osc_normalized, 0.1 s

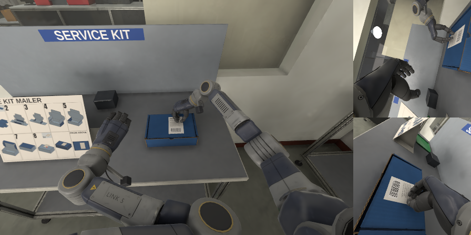R 624 -45 941, 1 4 -100, 26 96 4, 6, tips 15 38 124, 21 58 125, 4 58 125, -12 59 121, -28 61 109. L 474 194 1071, 80 29 -53, -58 60 -55, 50, tips 15 -14 125, 21 -79 125, 4 -79 125, -13 -80 121, -28 -82 109. Base. Camera 115 -5 1473, 71 -3 -71, -5 -100 0

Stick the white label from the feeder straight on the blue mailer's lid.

[0.000, 0.000, 0.000, 0.000, 0.000, 0.000, 0.78, 0.001, -0.007, 0.000, 0.000, 0.000, 0.000, 0.000, 0.000, 0.000, 0.000, 0.000, 0.000, 0.000, 0.000, 0.000, 0.000, 0.000, 0.000, 0.000, 0.000, 0.000, -0.04, 0.000, 0.000, 0.000, 0.000, 0.000, 0.000, 0.000, 0.000, 0.000, 0.000, 0.000, 0.000, 0.000, 0.000, 0.000, 0.000, 0.000, 0.000]
